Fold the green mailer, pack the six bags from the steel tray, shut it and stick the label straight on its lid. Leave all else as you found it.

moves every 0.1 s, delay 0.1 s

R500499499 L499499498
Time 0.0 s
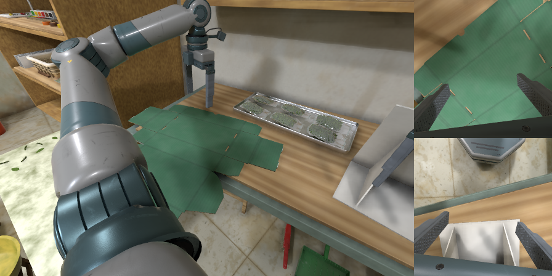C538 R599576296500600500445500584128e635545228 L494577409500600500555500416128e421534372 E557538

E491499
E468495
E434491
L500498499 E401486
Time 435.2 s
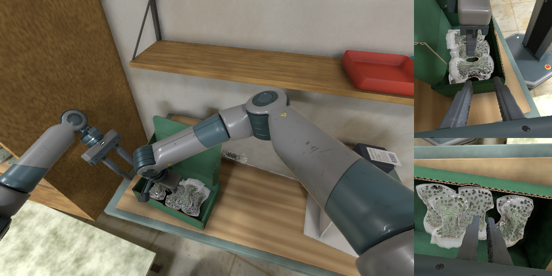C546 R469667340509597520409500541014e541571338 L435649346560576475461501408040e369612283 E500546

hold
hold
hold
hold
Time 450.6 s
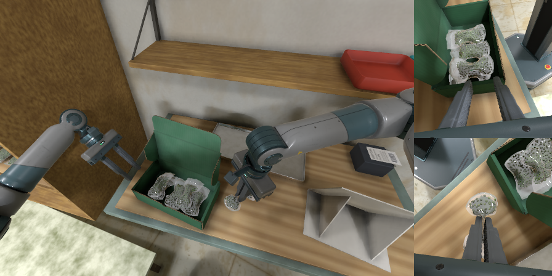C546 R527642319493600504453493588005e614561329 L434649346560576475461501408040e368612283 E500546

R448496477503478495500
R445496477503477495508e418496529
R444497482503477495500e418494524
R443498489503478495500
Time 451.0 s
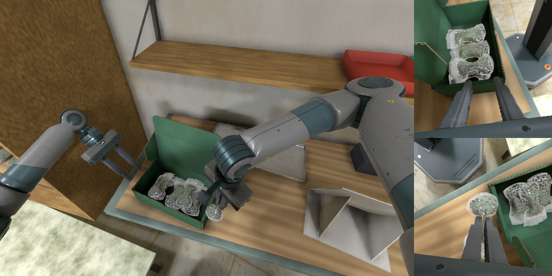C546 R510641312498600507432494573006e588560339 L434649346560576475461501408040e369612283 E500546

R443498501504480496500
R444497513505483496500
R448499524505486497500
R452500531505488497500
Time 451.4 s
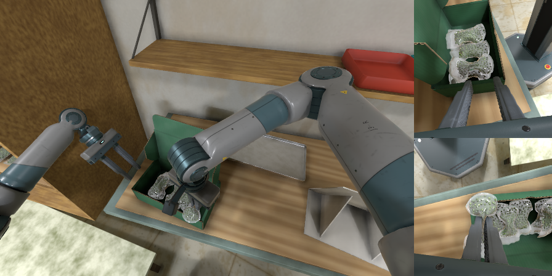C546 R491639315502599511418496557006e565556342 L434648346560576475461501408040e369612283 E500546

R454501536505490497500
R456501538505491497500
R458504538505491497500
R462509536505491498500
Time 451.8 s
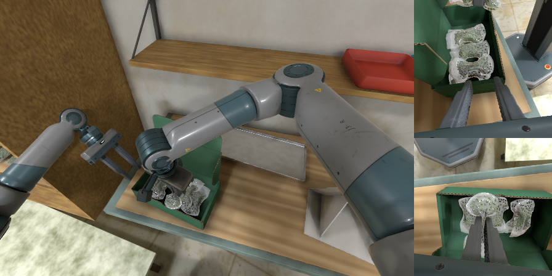C546 R475640327505599516412497547006e551555341 L434648346560576475461501408040e369612283 E500546

R472521531505493498500
R482533525504495498500
R493540518503498498500
R500541513
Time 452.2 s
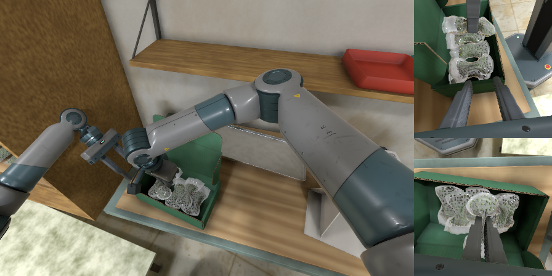C546 R467650336507598520409498541006e542560340 L435648346560576475461501408040e369612283 E500546

R504540510501500499500
R505537508501500499500
R505531506500500499500
R504521504
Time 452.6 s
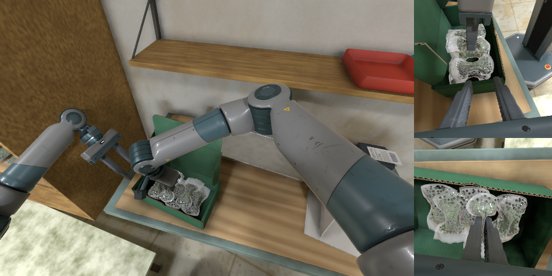C546 R468661339509597521409499541006e541566339 L435648346560576475461501408040e369612283 E500546

R503512501
R502505500500500499538
hold
hold
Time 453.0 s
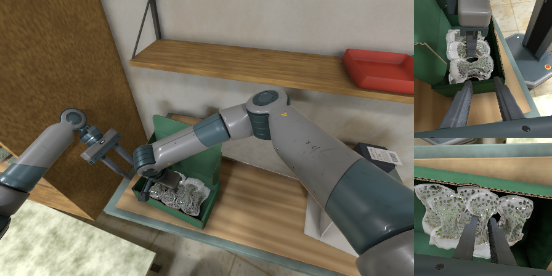C546 R468666340509597520409500541044e541570338 L434648346560576475461501408040e369612283 E500546

hold
hold
hold
hold
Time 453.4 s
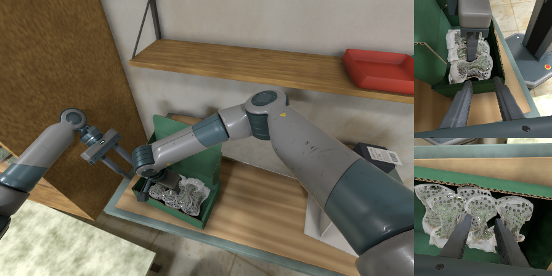C546 R469666340510597520409501541044e541570338 L435648346560576475461501408040e369612283 E500546

hold
hold
hold
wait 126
R501492497500500501500
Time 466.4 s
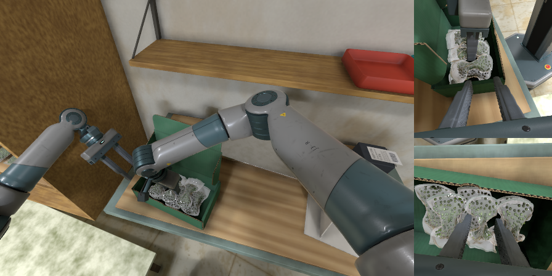C546 R469666340510597520409501541044e541570338 L435648346560576475461501408040e369612283 E500546

R500484495
R499471491500500502500
R498461487500500502503
R502455481500501504500
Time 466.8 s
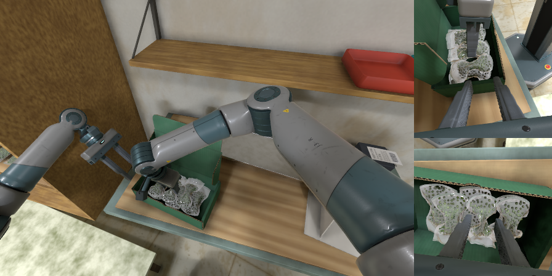C546 R468658338508598520409499541047e542566339 L435648346560576475461501408040e369612283 E500546

R509456477500503504493
R523467473498506506500
R535479471497509507497
R546490469496512507500
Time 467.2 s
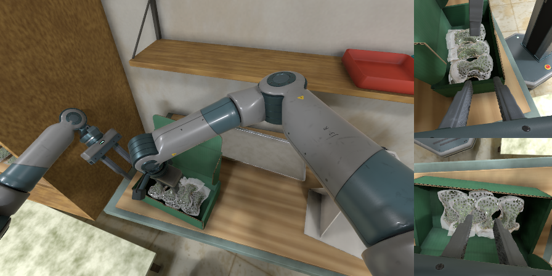C546 R472647331504598520411494544037e547560341 L435648346560576475461501408040e369612283 E500546

R550495468496513508496e555504503
R552497466496514508500
R553498466496514508496
R554498470495516508500
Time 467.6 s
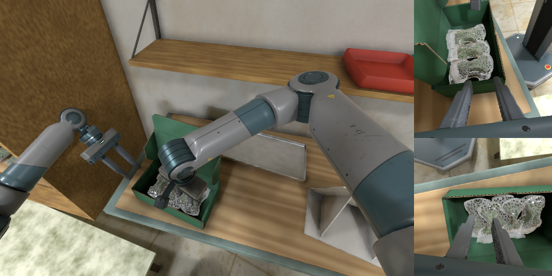C546 R488645321497599516419488557029e564560342 L434647346560576475461501408040e369612283 E500546

R555498477494518508495
R553499487493519508500
R549500496492520508495
R544501505492521507500e572505476
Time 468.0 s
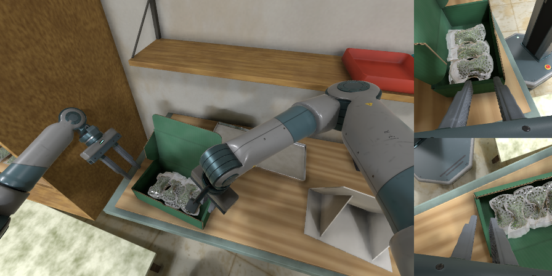C546 R507644314489599510436485575019e593565337 L434647346560576475461501408040e369612283 E500546

R541501512491521507496
R539501516491521506500
R537503517491521506496
R533503519491520506500
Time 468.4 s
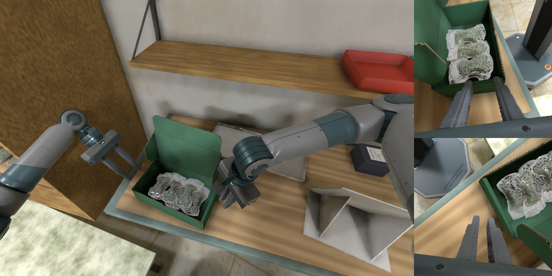C546 R520646319483598503458490590011e615567328 L434649346560576475461501408040e369612283 E500546

R529503520491520506500
R523504522490520507500
R518505522489519507497 L500497499
R513506523488519507506 L498491500501500499500
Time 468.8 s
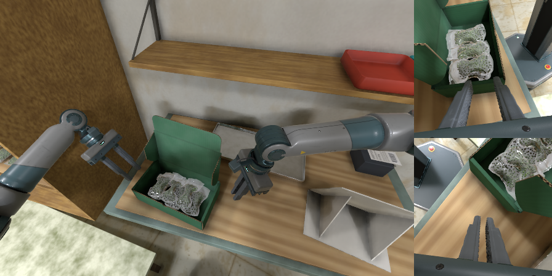C546 R528648325477597497477497597006e626568321 L434649346560576475461501408040e369612283 E500546

R509506524487518507500 L495481502502500498500
R506507525487518507500e508506492 L491466505504499497500e488482503
R503507527487518507500 L488453508505498496500e482473504
R503507527487518507500 L491442509506498495500e483471505
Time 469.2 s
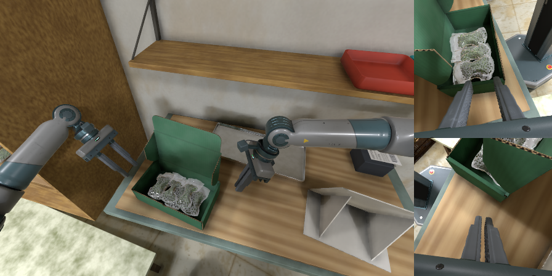C546 R531650335466593487500514599007e632570315 L431640348562576479462505408040e365607283 E500546

R502506526486517507493 L498438508506499494500e489476509
R501506526486517507500 L513439508505500494500
R498506525486517507500 L527444509504501494500
R493507524486517507500 L539450508503501494500
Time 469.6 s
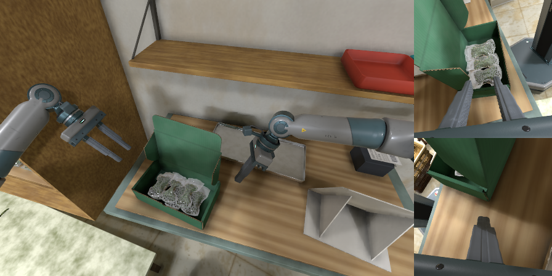C546 R531652344456587480518531593000e632574315 L434619351567573484463514408040e363600287 E500546

R488508523486516507500 L546455507503502494500
R478510520485515507500 L548458505503502494500
R469512517485514507500 L548459505503502495500
R463512513485512506500 L548461506503502495500
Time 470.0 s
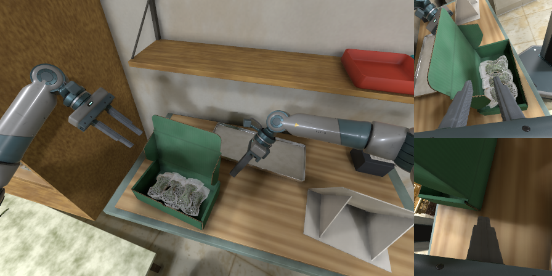C546 R524656351445579474531548582000e626581317 L449605354571569485462519410040e369599296 E500546

R461512510487509505500 L548463506502502495500
R463511508489507505500 L551467504502502495500
R465509506490506504500 L554472502502502496500
R469508504491506504500 L557480499
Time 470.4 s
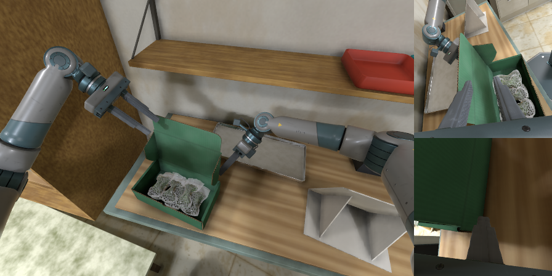C546 R512660354438572468535562571000e615588321 L465594356574566485461523411040e379597307 E500546

R472506503492505503500 L559488498501501498500
R477505497495504503500 L556496496
R480503492 L551500495
R486501490499501501500e493502502 L539502494
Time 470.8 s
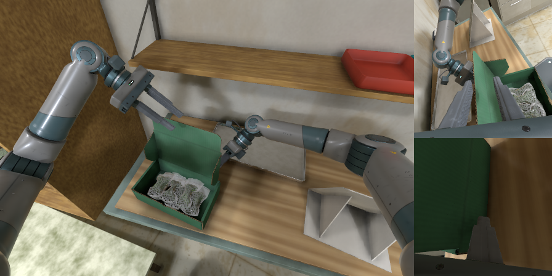C546 R504662355435567465536568564000e609592323 L482592355574565484460524412040e387598313 E500546

R491500491 L528502494
R495499494 L515501496
L507500498
hold
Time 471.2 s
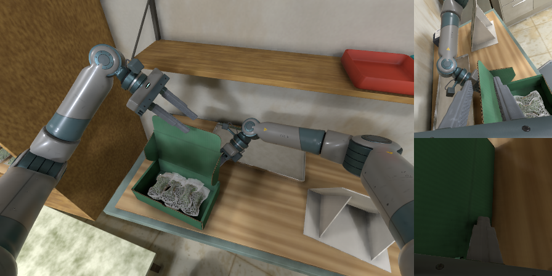C546 R501662352434567465536569564000e608593323 L491593354574565484460524412040e393600316 E500546

hold
hold
hold
L502505496500500500514
L505512494
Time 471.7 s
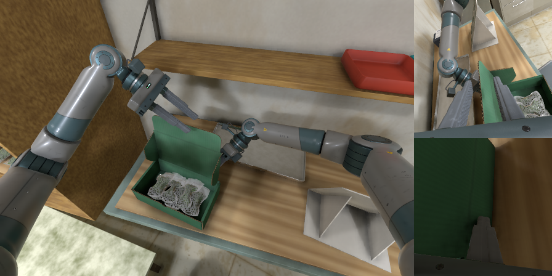C546 R501662352434567465536569564000e608593323 L491593354575565484460524412054e394600316 E500546

L507518492
L508521492
L507521492
L507520493
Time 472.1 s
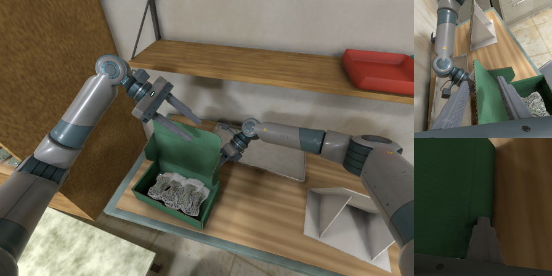C546 R501662352434567465536569564000e608593323 L494599352575565484460524411054e394603314 E500546

L505513495
hold
hold
hold
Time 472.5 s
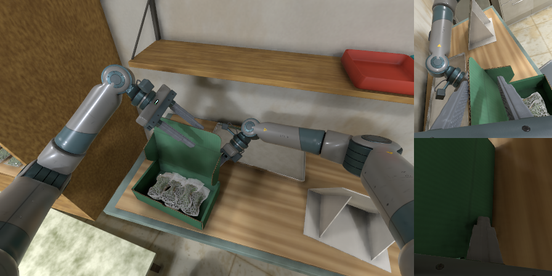C546 R501662352434567465536569564000e608593323 L495603351575565484460524412054e394607312 E500546

L500499498500500500460
L500499498500500500460
L500499499500500500460
L500499499500500500485
hold
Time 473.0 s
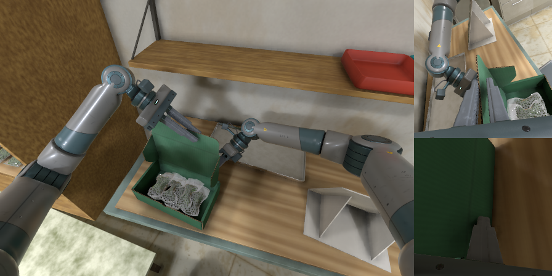C546 R501662352434567465536569564000e608593323 L495603351575565484460524411005e394607312 E500546

hold
hold
hold
hold
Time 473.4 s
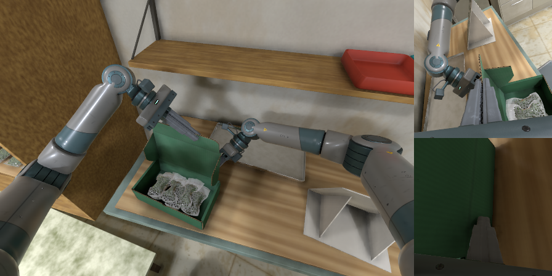C546 R501662352434567465536568564000e608593323 L495603351574565484460523411002e394606312 E500546

hold
L499499497505500498500
L498500495509500496500
L497501492514500494500
L496502491517500492500
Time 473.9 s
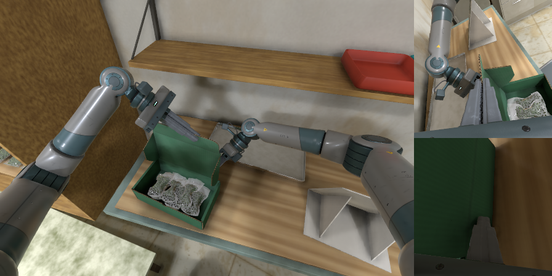C546 R501662352434567465536568564000e608593323 L494604350576564488461530413002e392608310 E500546

L496503490520500491500
L496503490520500491500
L497504490520500491500
L497504491520500491500
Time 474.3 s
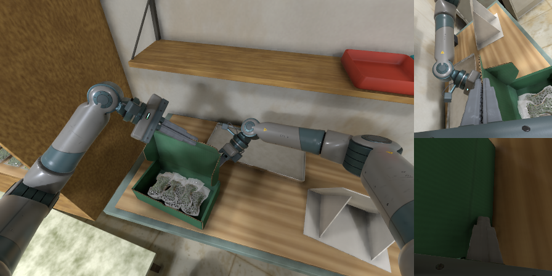C546 R501662352434567465536568564000e608593323 L493605347581558499464549420002e388613303 E500546

L498505491521500491500
L498505491521500491500
L498506491520500491500
L498506492520500491500
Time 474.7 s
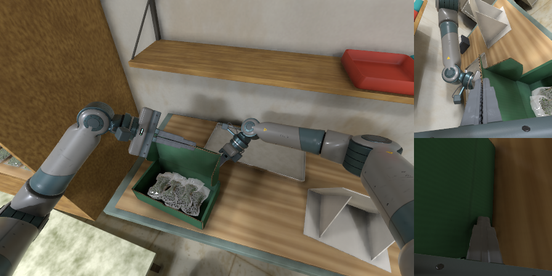C546 R501662352434567465536568564000e608592323 L492607344586549511470569434002e383621291 E500546

L498507493520500491500
L498508493520500491500
L498508494520499491500
L498508494520499491500
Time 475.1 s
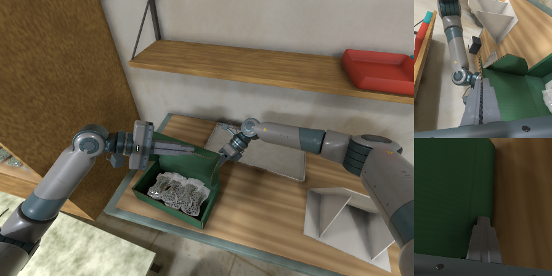C546 R501662353434567465536568564000e608592323 L491610342591535522479586454002e380630273 E500546

L498508494520500491500
L499508494519500491500e509522460
L499507495516500492500
L500505497513499494500
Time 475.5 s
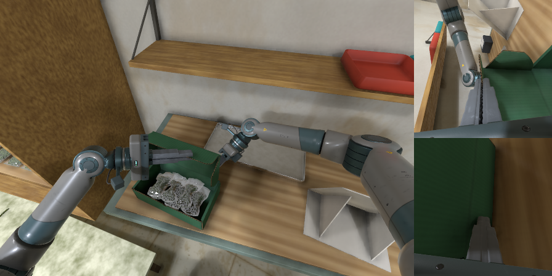C546 R501662353434567465536568564000e608593324 L490612341594522527486595471002e381635263 E500546

L500503498
L501501499504499498500
hold
hold
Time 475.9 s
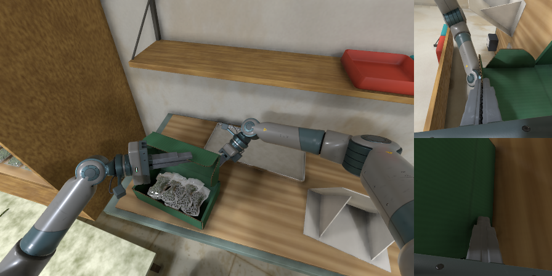C546 R501662353434567465536568564000e608593324 L490614340594516529490597479002e383638257 E500546

hold
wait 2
L499503496499500500514
L498506493498500501500
L496510491497500501500
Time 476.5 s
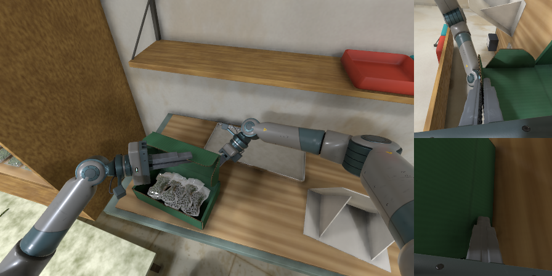C546 R501662353434567465536568564000e608593324 L490614340594516529490597479016e383638256 E500546

L496512489496500502514
L495514486494500503500
L494514483492500504509
L493516480491500504500
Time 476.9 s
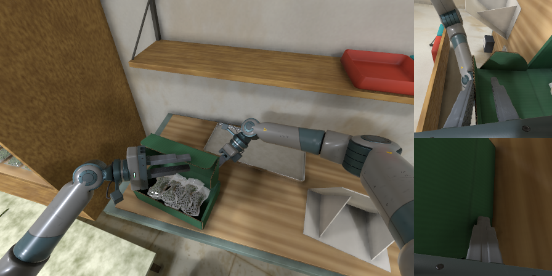C546 R501662353434567465536568564000e608593324 L488618336594520528488595473040e380637252 E500546

L492517478490500505510
L491517477489500505500
L491518476489500506504
L492519477488500506500
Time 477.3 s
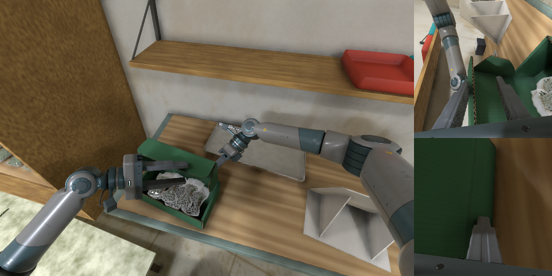C546 R501662353434567465536568564000e608593324 L485623329593527526484591463055e375634248 E500546

L493519478488501506504
L493519480489501505500
L493518481490501505500
L494518482491501505500
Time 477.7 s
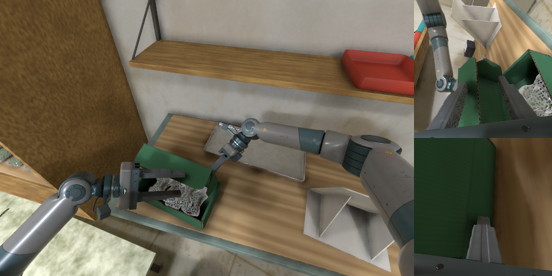C546 R501662353434567465536568564000e608593324 L483628323591534523480586453060e372632245 E500546

L494518482492501505500
L495518484492500504500e496497494
L495518487492500504500e497499495
L497513491494500503500
